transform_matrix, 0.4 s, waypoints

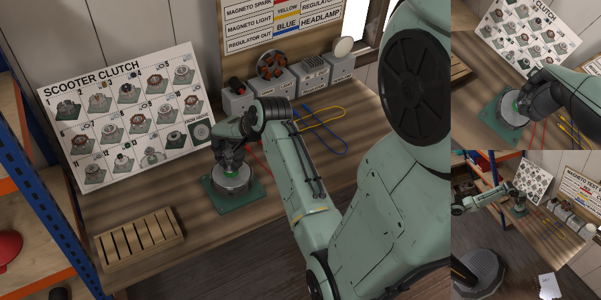R 570 -164 105, 1 1 -100, 100 -8 0, 19, tips 19 37 148, 32 72 151, 8 80 150, -13 50 69. Camera 29 248 856, 56 -41 -72, -65 -76 -6
matrix: 0.079 0.997 0.006 0.570 0.997 -0.079 0.014 -0.164 0.014 0.005 -1.000 0.105; gripper: 0.019; thumb: 0.019 0.037 0.148; index: 0.032 0.072 0.151; middle: 0.008 0.080 0.150; ring: -0.013 0.050 0.069

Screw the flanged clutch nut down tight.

matrix: 0.507 0.862 0.006 0.568 0.862 -0.507 0.007 -0.166 0.009 0.001 -1.000 0.104; gripper: 0.005; thumb: 0.022 0.060 0.140; index: 0.029 0.057 0.146; middle: 0.008 0.067 0.145; ring: -0.013 0.052 0.068
